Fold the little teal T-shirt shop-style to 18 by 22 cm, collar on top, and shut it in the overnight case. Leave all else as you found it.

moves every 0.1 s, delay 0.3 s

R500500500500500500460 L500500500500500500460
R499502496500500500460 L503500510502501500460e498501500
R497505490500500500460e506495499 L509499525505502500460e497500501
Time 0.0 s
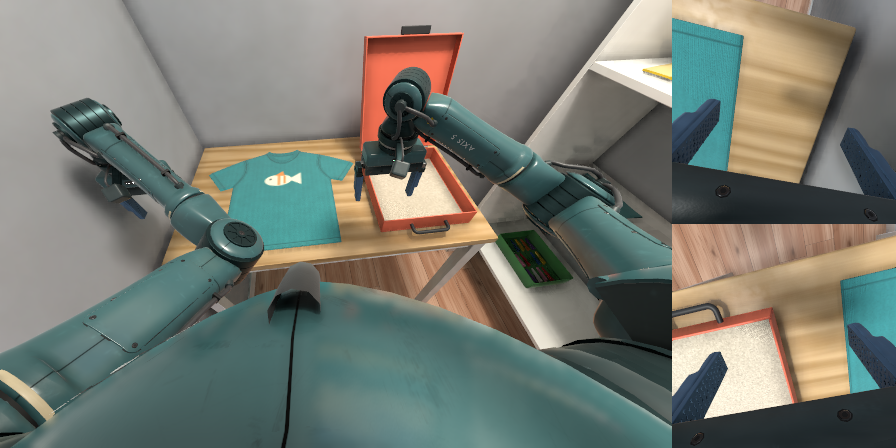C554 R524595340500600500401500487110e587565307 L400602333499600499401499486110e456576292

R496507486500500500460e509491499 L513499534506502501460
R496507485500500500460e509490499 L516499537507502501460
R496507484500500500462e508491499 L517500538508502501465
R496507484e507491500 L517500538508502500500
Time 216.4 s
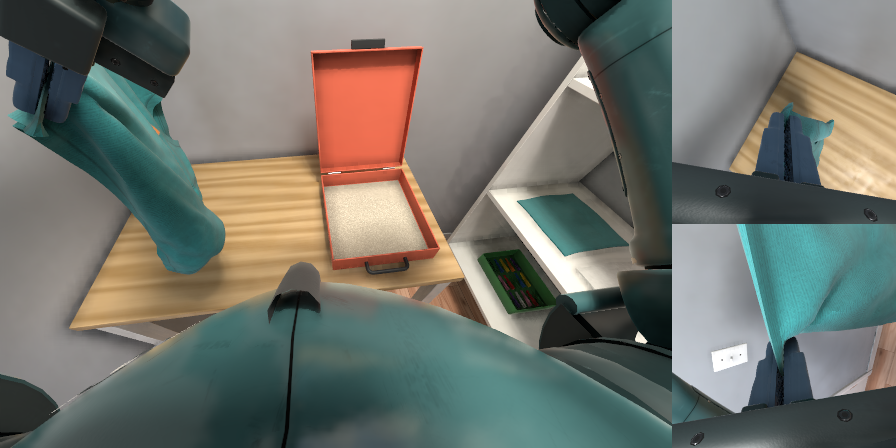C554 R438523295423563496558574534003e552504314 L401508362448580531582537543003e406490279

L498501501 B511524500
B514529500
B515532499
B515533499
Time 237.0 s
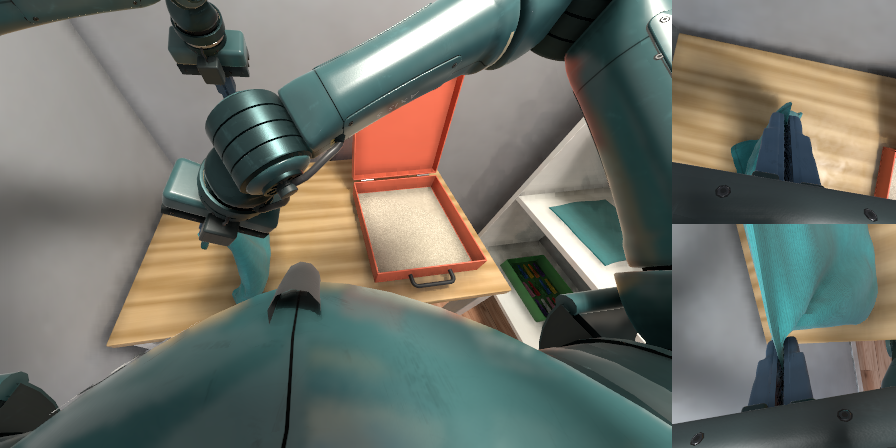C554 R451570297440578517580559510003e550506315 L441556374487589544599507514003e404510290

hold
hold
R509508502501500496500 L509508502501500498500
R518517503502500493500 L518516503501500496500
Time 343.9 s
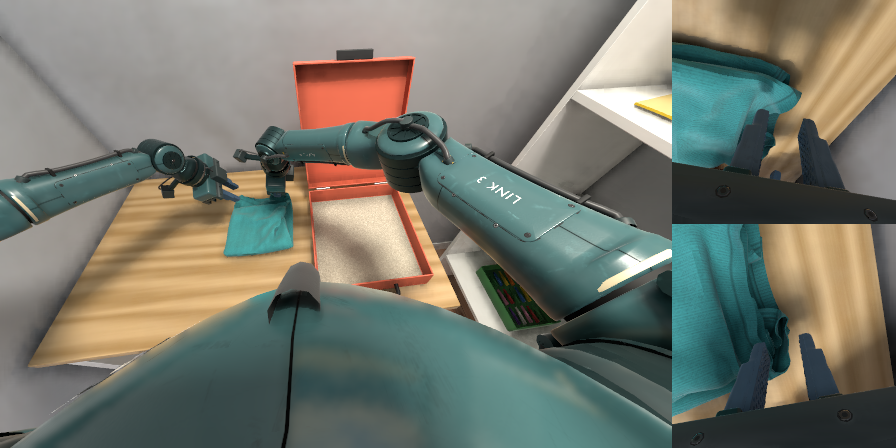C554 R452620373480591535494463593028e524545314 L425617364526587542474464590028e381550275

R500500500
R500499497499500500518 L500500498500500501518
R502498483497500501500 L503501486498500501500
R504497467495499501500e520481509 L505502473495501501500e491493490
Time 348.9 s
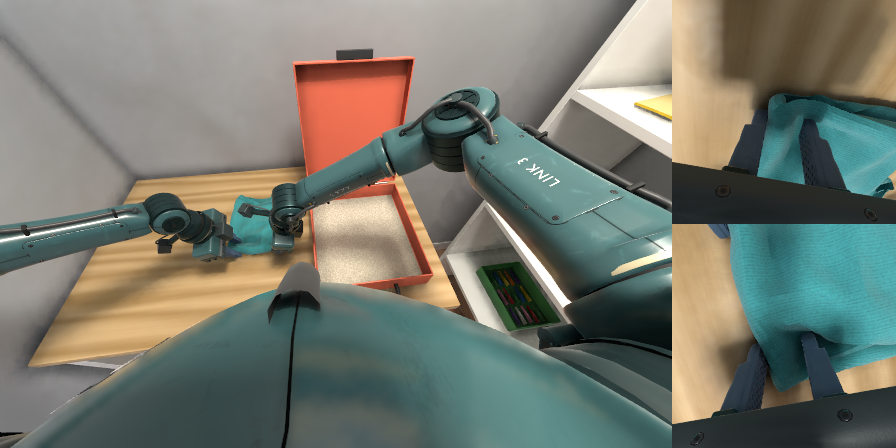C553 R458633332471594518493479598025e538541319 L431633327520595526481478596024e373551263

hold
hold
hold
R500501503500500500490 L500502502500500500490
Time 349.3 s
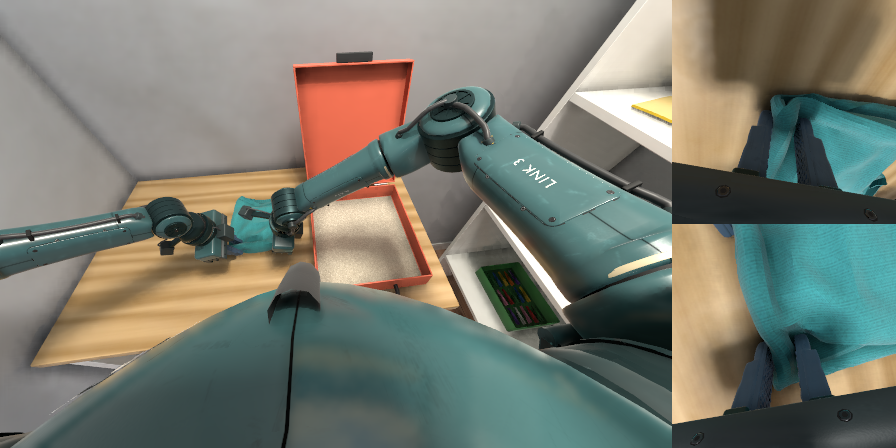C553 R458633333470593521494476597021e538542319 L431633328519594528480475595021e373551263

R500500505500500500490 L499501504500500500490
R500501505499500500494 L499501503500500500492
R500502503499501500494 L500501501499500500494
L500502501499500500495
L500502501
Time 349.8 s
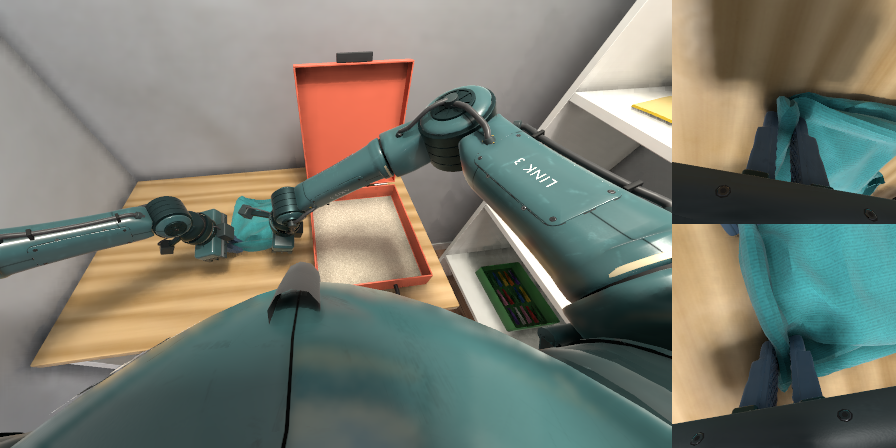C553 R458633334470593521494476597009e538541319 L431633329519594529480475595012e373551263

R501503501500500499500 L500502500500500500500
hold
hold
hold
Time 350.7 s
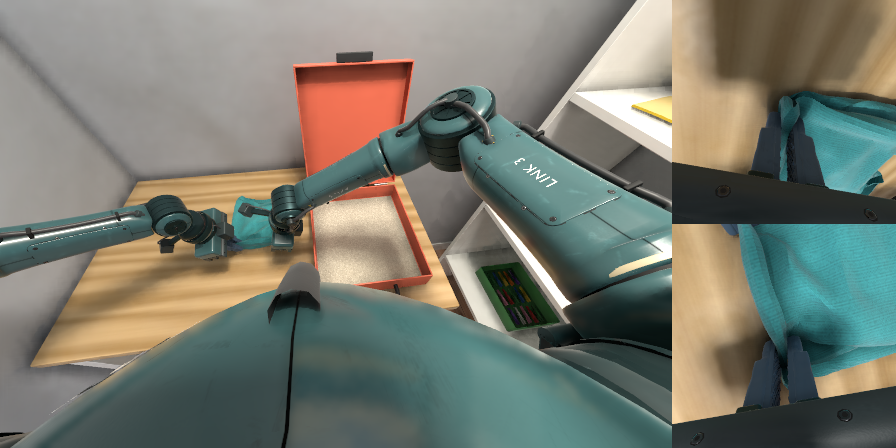C554 R458632334470593521494477597008e539540319 L431632329519594528480475595007e373551263

R501483501 L500484501
R500483501498500500500 L500483501499500499500
R499483502498500500500 L500483500499500499500
R499481501 L500481501498501500500
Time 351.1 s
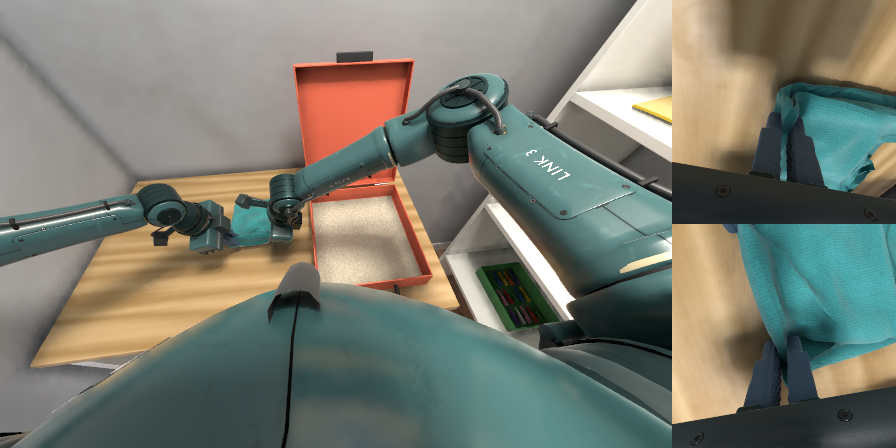C554 R458626335471594519493478597008e540537320 L431625330519595526481477595007e373548263

R500479501498499500500 L500480501498501500500
R500478501 L500478501498500500500
R500478501498499500500 L500477500498500500500
R500477500498499499500 L500477500497501500500
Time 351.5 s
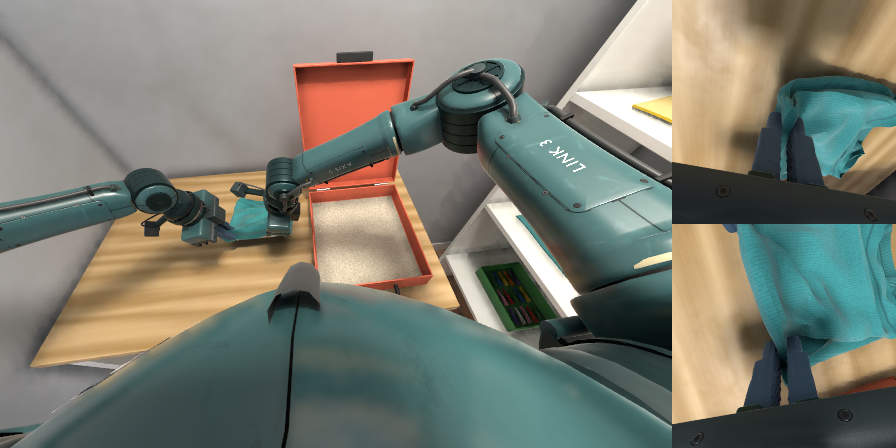C554 R458618335471594517493480598008e542533320 L431618330520595524481479596007e372545262

R500477499497500499500 L500477501497501499500
R500478500497500499500 L500477502497501499500e500489502
R499478501497499500500 L500478502e501489503
R499480501497499500500 L500479501498500500500
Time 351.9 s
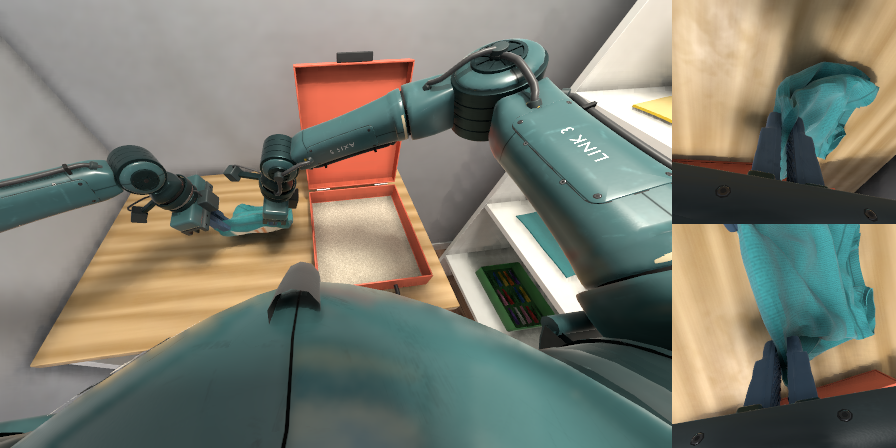C554 R458608335471595513491484598008e544528320 L431608330520596521482483597007e372542263

R500481500 L500481499497501500500
R500482500498500500500 L500482499497501500500
R500484499498499500500 L501484499498501500500
R500486500498499500500 L500486500498500500500
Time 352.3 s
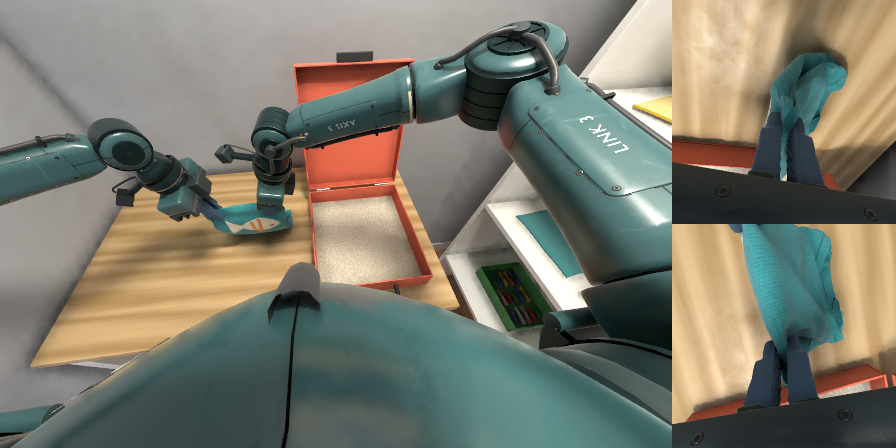C554 R458600335471595509491488599008e545525320 L431599330521596518482486597007e372538263

R500487500498499499500 L500487500498500499500
R500487500e500491498 L500487500498501499500
R500488499498499500500 L500488499498501500500
R500488500498499500500 L500488499498500500500
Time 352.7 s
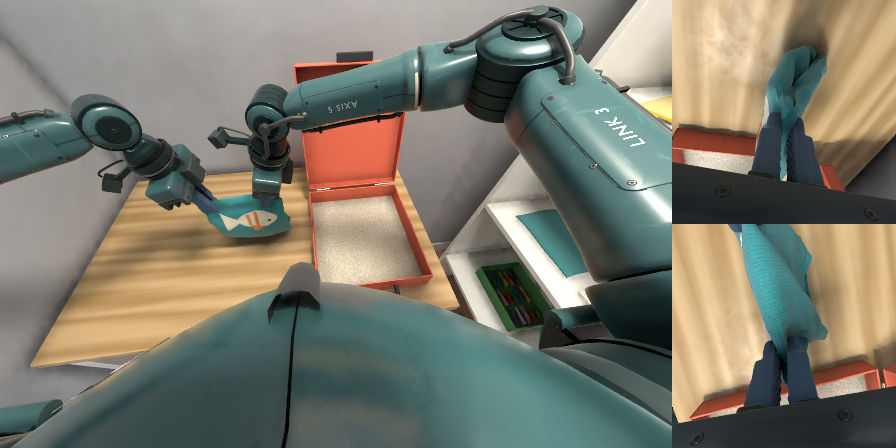C554 R458592335472596506490491599008e546523319 L431592330522597514483489598007e372536264

R501488500498500500500 L500488499498500500500
R500487500498500500500 L499487499498501500500
R500487499498500500500 L500487499498501500500
R501486498498499499500 L501487499498500500500
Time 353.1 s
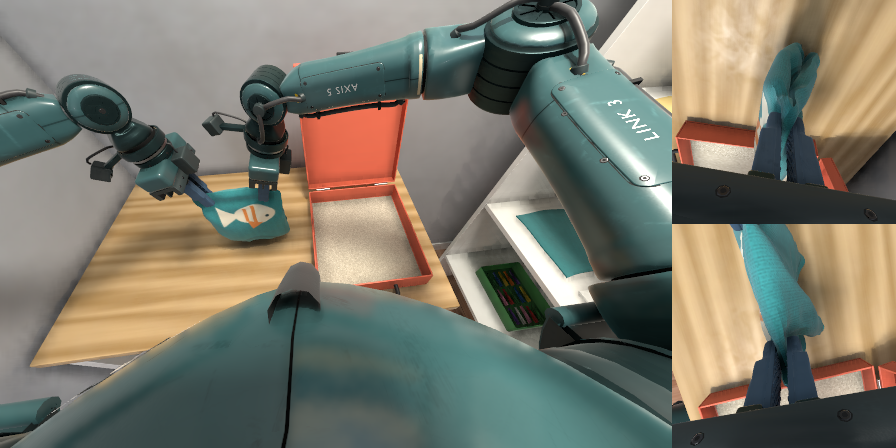C554 R458587335472596503489493599008e546520319 L431587330522597511484492598007e373535265

R502486497 L502487498498500500500
R504486497498499500500 L504486497498501499500
R506485497498500500500 L506486497498501499500e503491504
R508485496498500500500 L507486496498500500500
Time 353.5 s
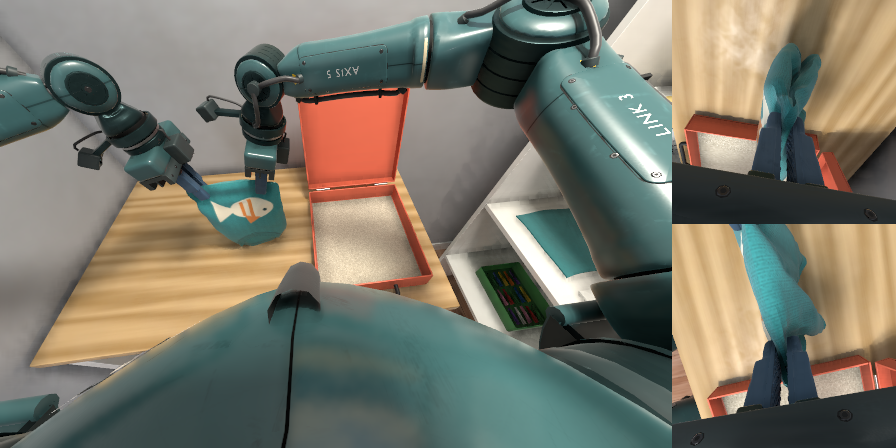C554 R458582334473596501488496599007e547518318 L431582329522597509484494599007e373533266

R508485495498500500500 L508485495498500500500
R508485494498499500500 L510484494498501500500
R508486494498499499500 L509485494498501500500
R505491496 L506491496
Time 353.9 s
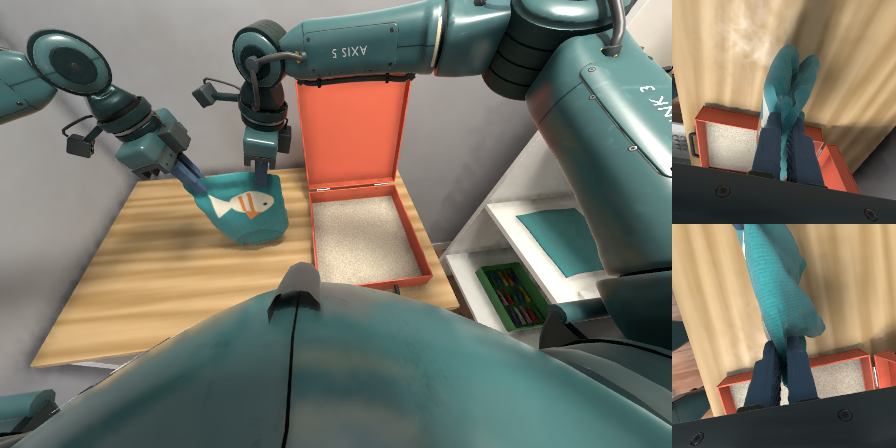C554 R461576333472596498488498599007e550516318 L434576328523597506485497599007e374530267

hold
hold
L500500500
hold
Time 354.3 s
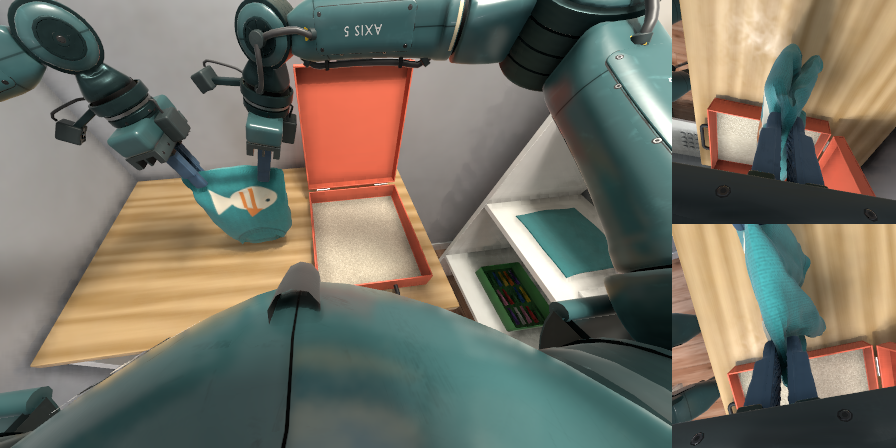C554 R463572331473596496487500599007e552514318 L437571326523597504486499599007e375528268

hold
hold
hold
hold
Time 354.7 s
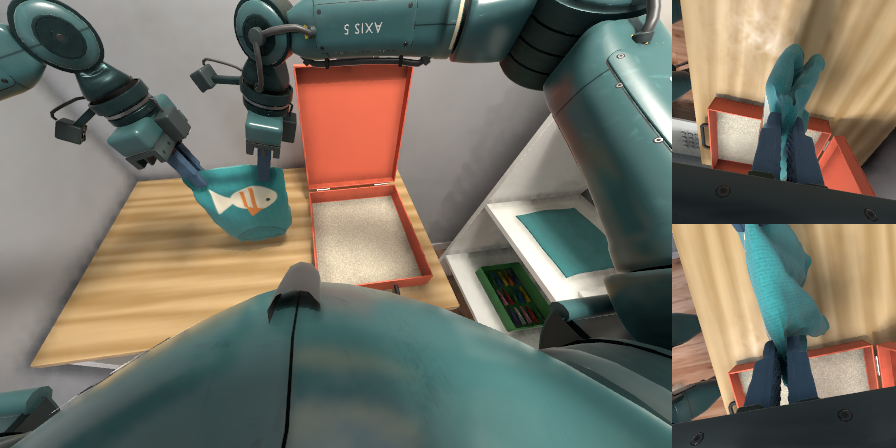C554 R463572331473596496487500599007e552514318 L437571326523597504486499599007e375528268

hold
hold
hold
hold
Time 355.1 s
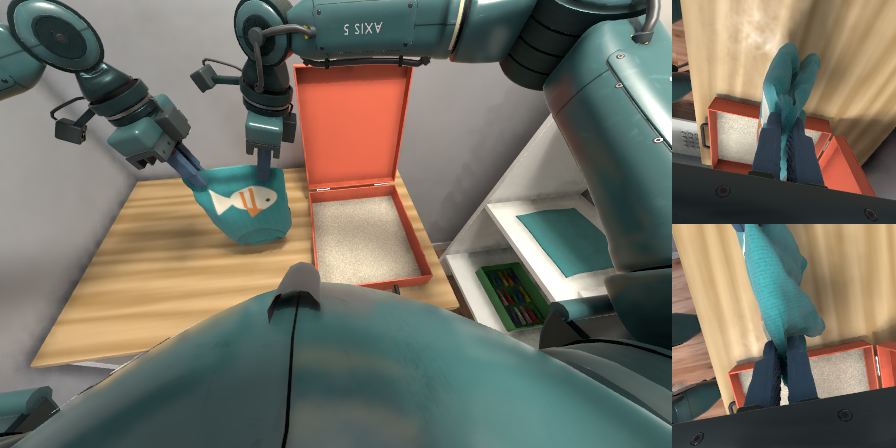C554 R463572331473596496487500599007e552514318 L437571326523597504486499599007e375528268

hold
B495497500
B484490500
B471481500
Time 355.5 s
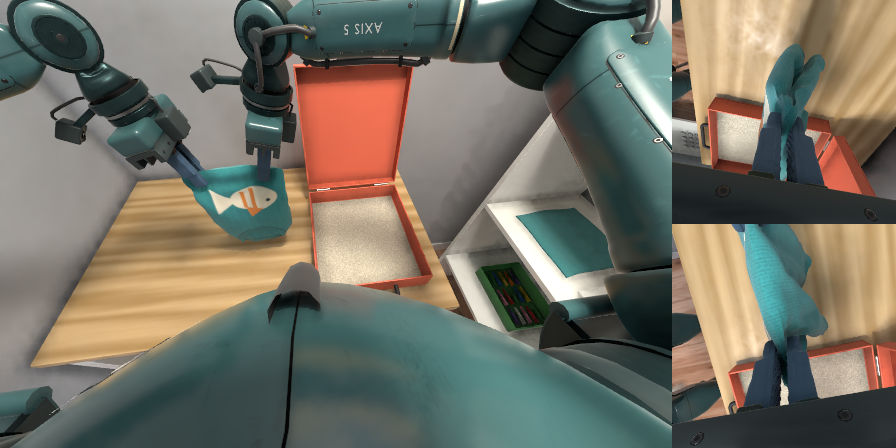C554 R463572331473596496487500599007e552514318 L437571326523597504486499599007e375528268

B461474500
B457471500
B460473500
B469480500
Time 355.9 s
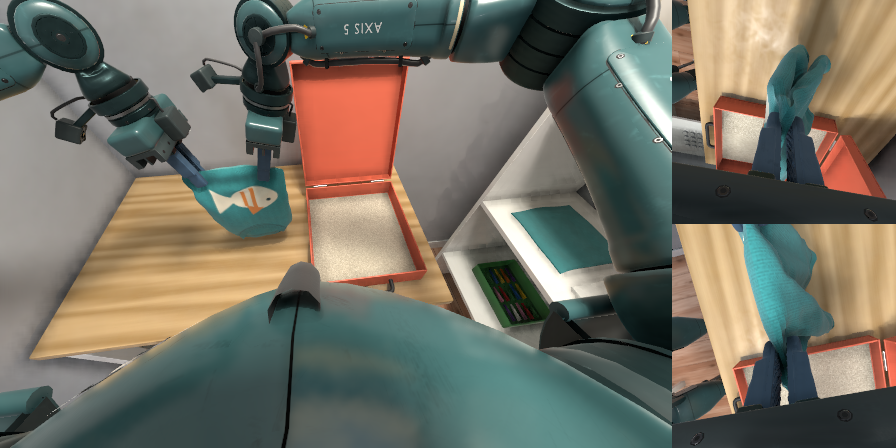C554 R463572331473596496487500599007e552514318 L437571326523597504486499599007e375528268

B482488500
R499501502500500500500
hold
hold
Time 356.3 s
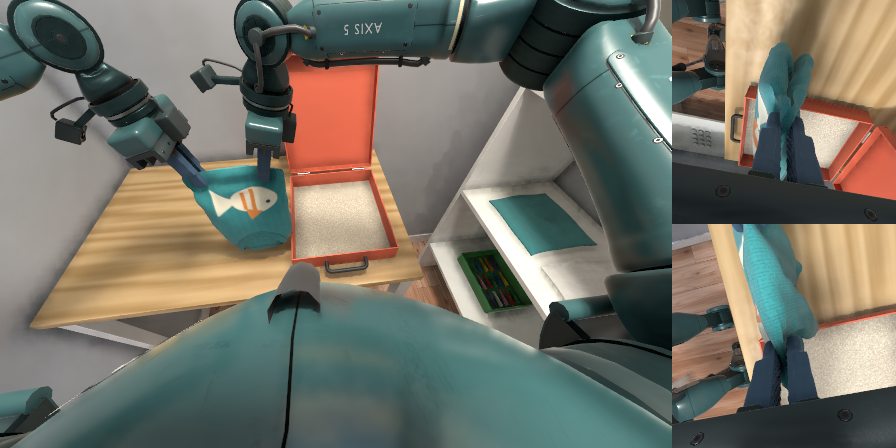C553 R463571331473596497487500599007e551514318 L437571326523597505486499599007e374528269

hold
hold
hold
hold
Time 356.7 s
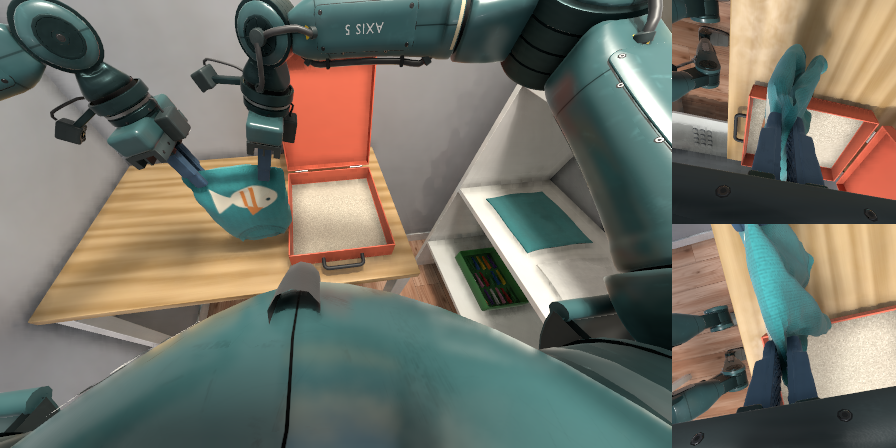C554 R463572331473596497487500599007e552514317 L437571326523597504486499599007e375528268

hold
hold
hold
hold
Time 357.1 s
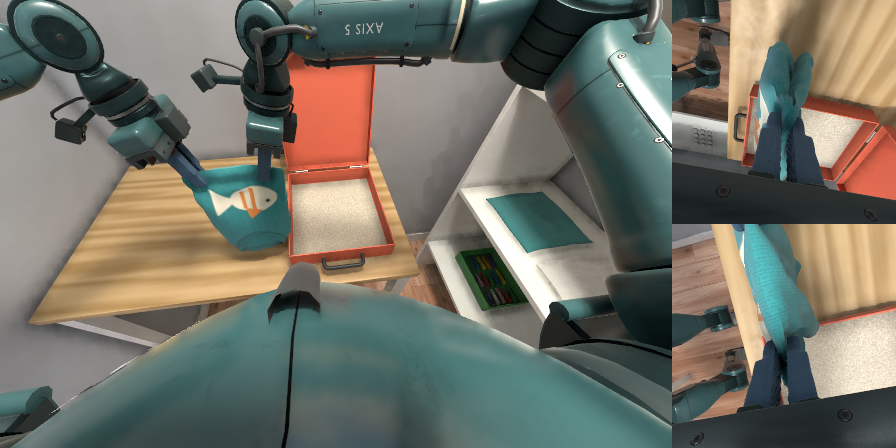C554 R463572331473596496487500599007e552514318 L437571326523597504486499599007e375528268

hold
hold
hold
hold
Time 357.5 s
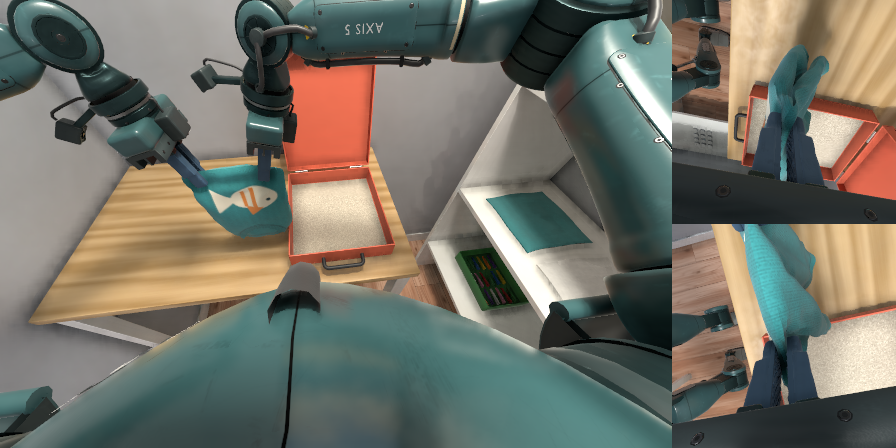C554 R463572331473596496487500599007e552514318 L437571326523597504486499599007e375528268

hold
hold
hold
hold
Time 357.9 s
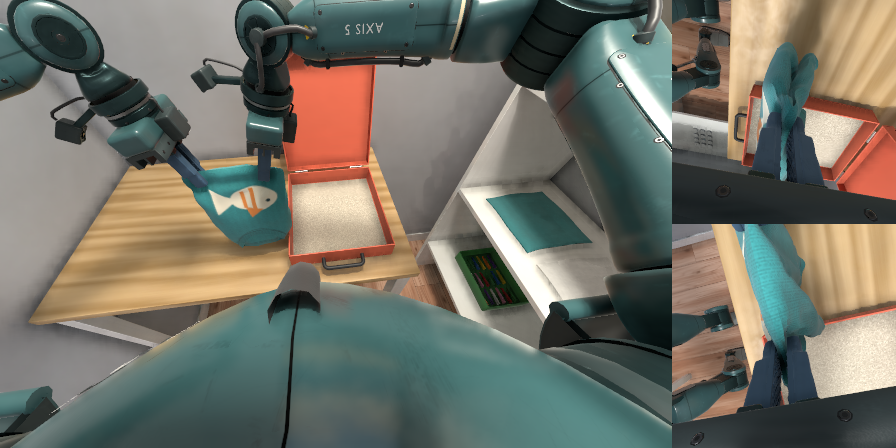C554 R463572331473596496487500599007e552514318 L437571326523597504486499599007e375528268

hold
hold
hold
hold
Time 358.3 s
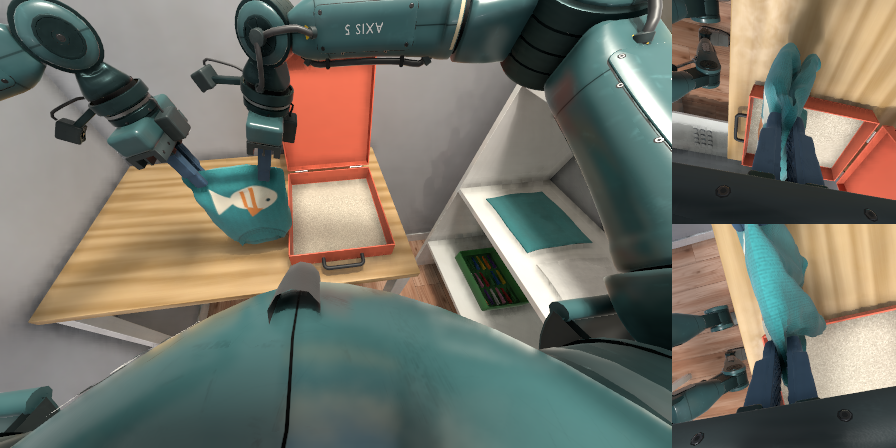C554 R463572331473596496487500599007e552514318 L437571326523597504486499599007e375528268

hold
hold
hold
hold
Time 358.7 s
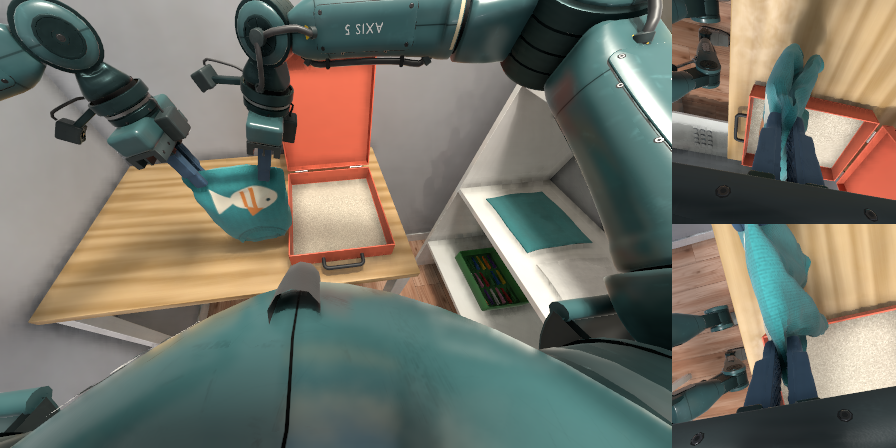C554 R463572331473596497487500599007e552514318 L437571326523597504486499599007e375528268

hold
hold
hold
hold
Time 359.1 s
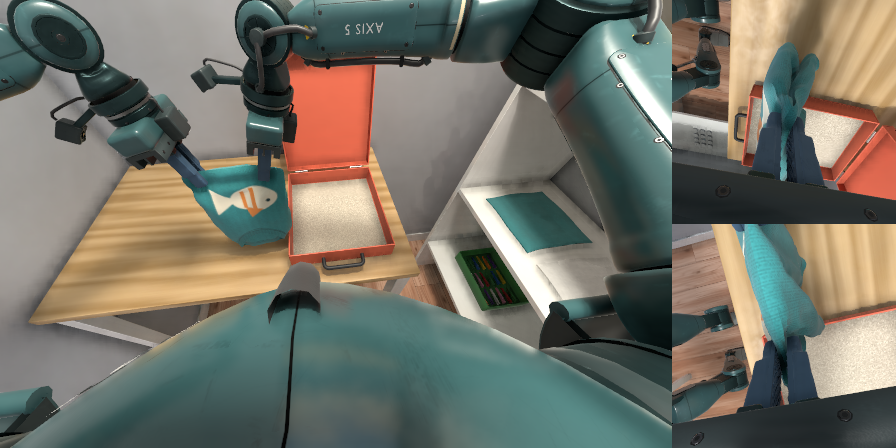C554 R463572331473596496487500599007e552514318 L437571326523597504486499599007e375528268

hold
hold
hold
hold
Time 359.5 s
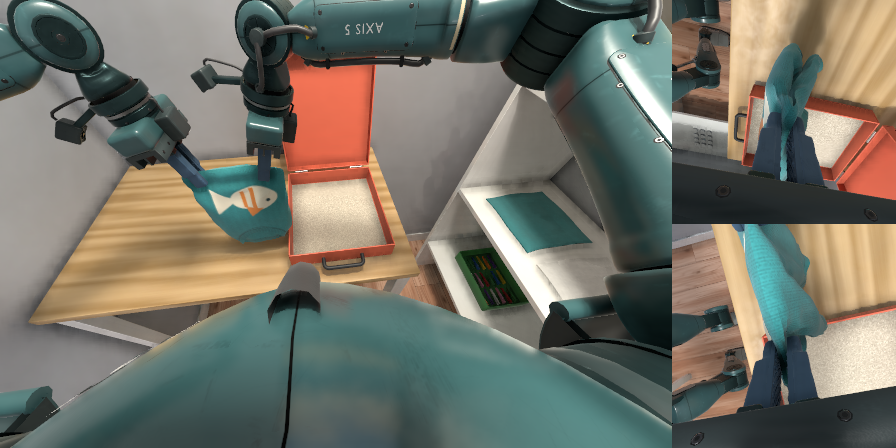C554 R463572331473596496487500599007e552514318 L437571326523597504486499599007e375528268

hold
hold
hold
R508500491498500500500 L508499491498500499500
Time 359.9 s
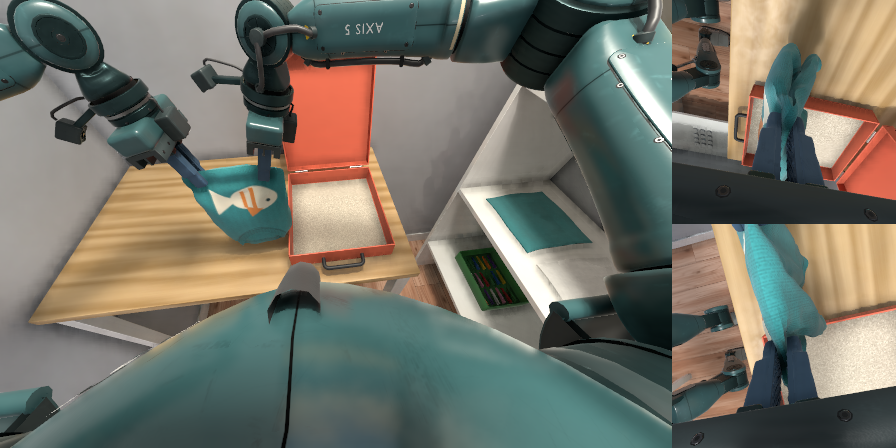C554 R463572331473596496487500599007e552514318 L437571326523597504486499599007e375528268

R516499481497499500500 L516498482497501499500
R520498477497499500500 L520498477496501499500
R520498478496499500500 L520498478496501499500
R519500479496499500500 L518499479496501499500
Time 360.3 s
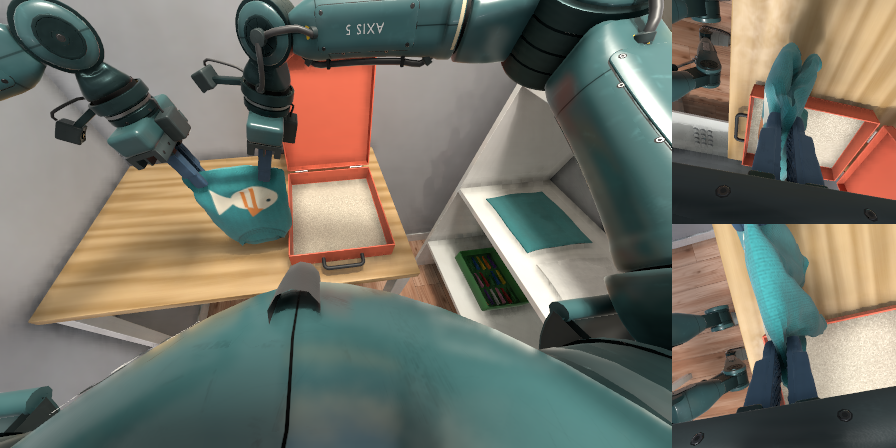C554 R465572329473596495487502599007e556514317 L439571324524597503486501599007e375528268

R519500480496499500500 L518500480496501499500
R519499481496499500500 L519500481496501499500
R520499481496499500500 L520500482496501499500
R520500482496499499500 L520499483497501499500e504497506
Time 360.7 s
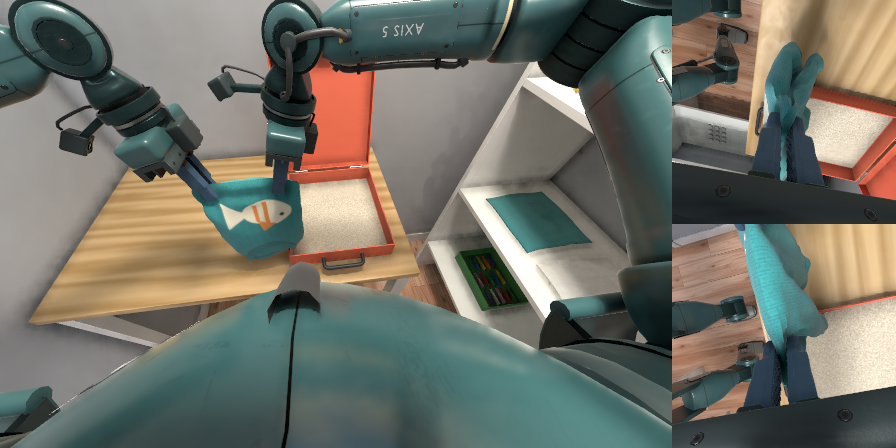C554 R473571320473596490485506599007e565513317 L447571315525597498487506599007e376528269

R519500483496498499500 L519499484497501499500e505494506
R519499484496498500500 L519499484496501499500
R520500485496499500500 L519500485496501499500
R520500485497499499500 L520500486497501499500
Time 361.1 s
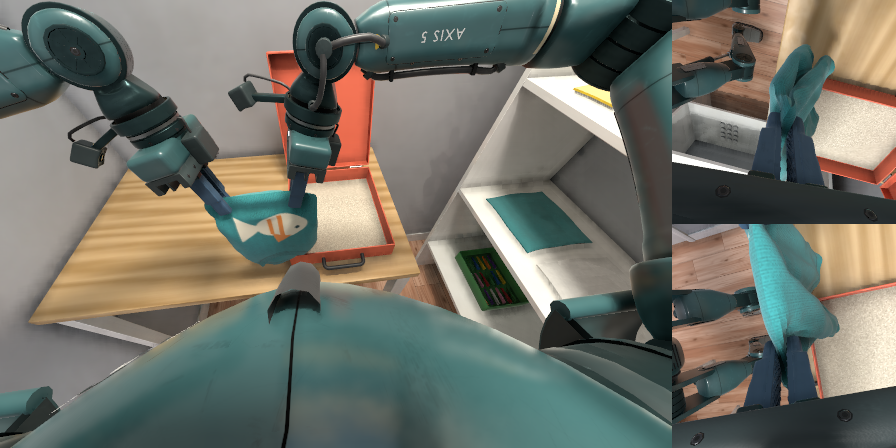C554 R482571311473595484484512598007e572514315 L456570307526596493489511599007e378527272

R521500485497499499500e519499493 L521501486497501499500
R521501485497499500500e520500492 L521501486496501499500
R522502486496499500500 L522501486496501500500
R522503486496499499500 L522502487497501500500
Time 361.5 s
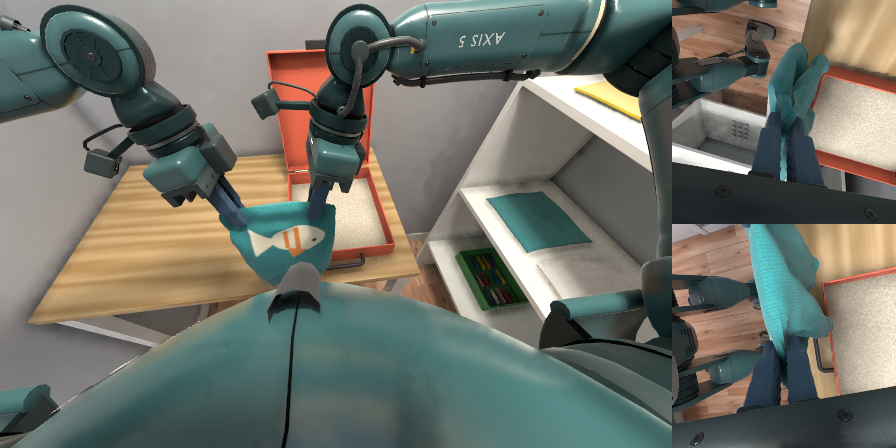C554 R490571306474595480482516597007e581514313 L463570301527596488490515598007e381526276

R522503487497499499500 L522503488497501499500
R521504488497499499500 L521503488497501499500
R521504489497499499500 L521503488497501499500
R520503491497499499500 L519504490497501500500
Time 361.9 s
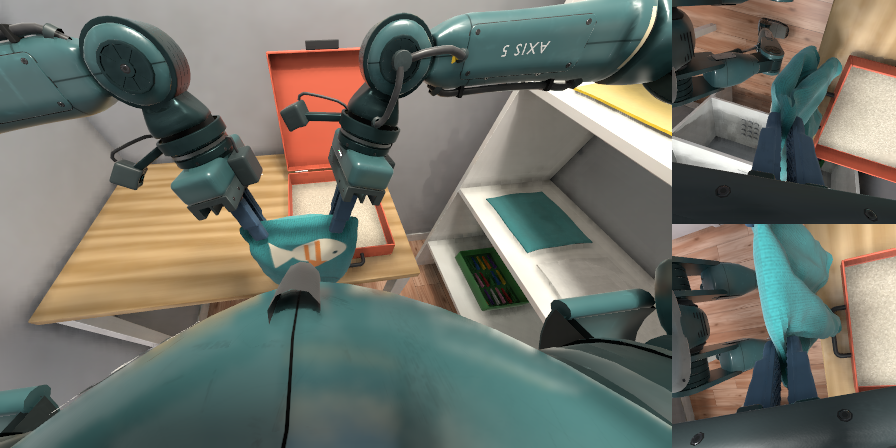C554 R499572300475594475481520596007e589516310 L472571296527595484491519598007e387525282

R518503492497499500500 L518505492497501499500
R516504494497499500500 L516505494
R514505496 L513505495498500500500
R512506497498499499500 L511505496498501500500
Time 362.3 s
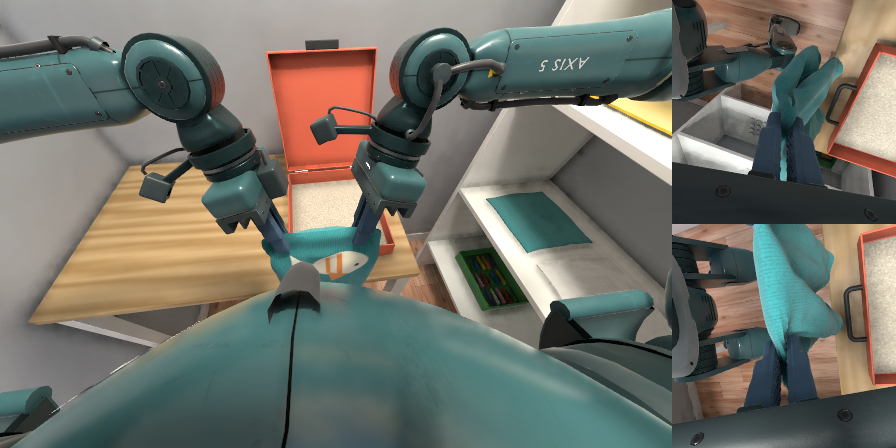C554 R507573296476593472480524595007e597519306 L481573291527594479492524597007e393526288

R510507498 L511505498498501499500
R508507498498499499500 L510507499498500499500
R508508498 L508508499498500500500e507501505
R508509499499500500500 L507509500
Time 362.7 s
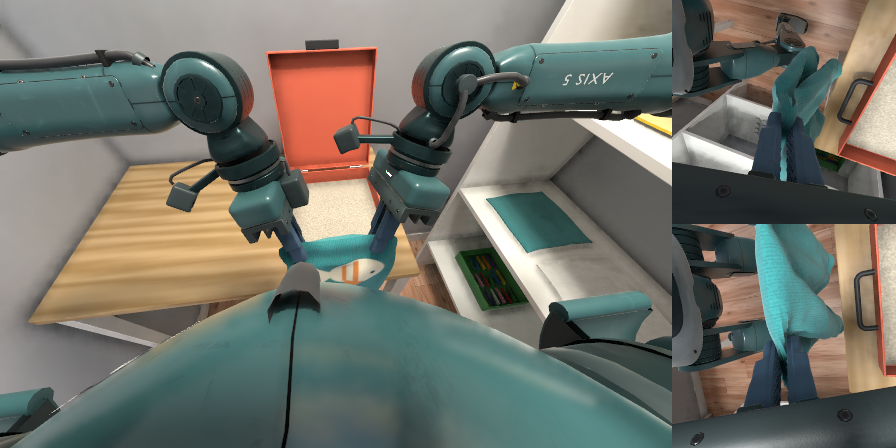C554 R513576294476592469480527594007e602522303 L486575290527593477494526596007e397527291

R507509500499500500500 L507510500
R505510500 L505511500499500500500
R504510500499500500500 L503510499
R503507500 L502506499
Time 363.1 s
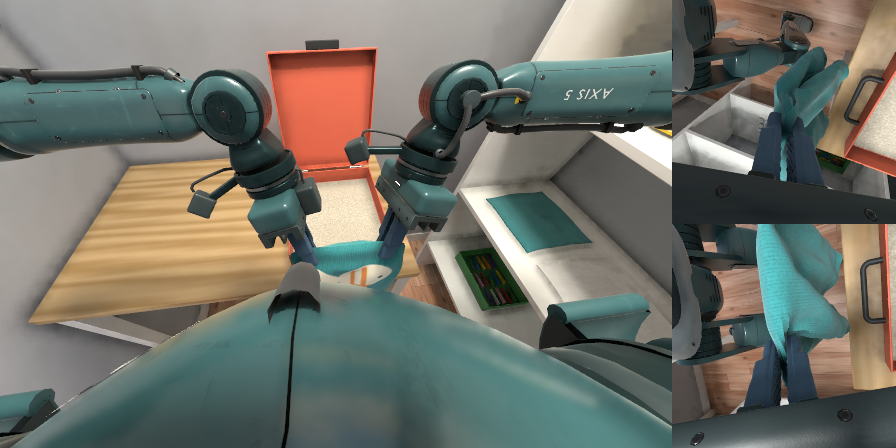C554 R517580294477591467479529594007e604524301 L490579289528593475494528596007e400528293

L501502500
hold
hold
hold
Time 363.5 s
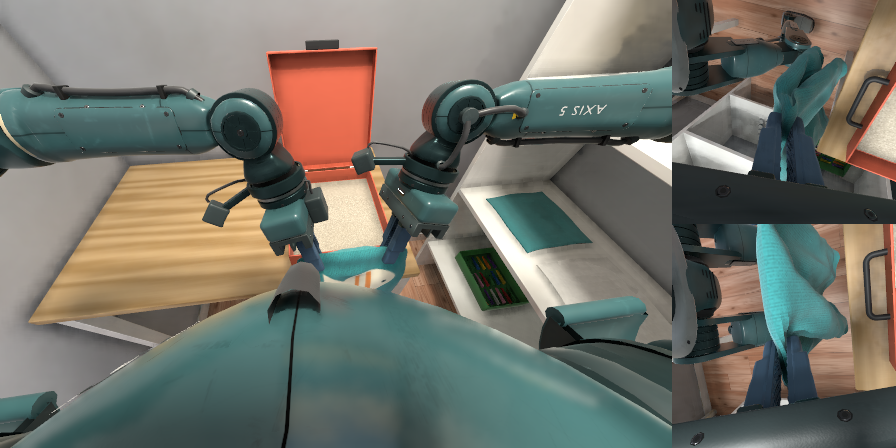C554 R518583294477591466479529593007e605526301 L491582289527593474494529596007e401530294

hold
hold
hold
hold
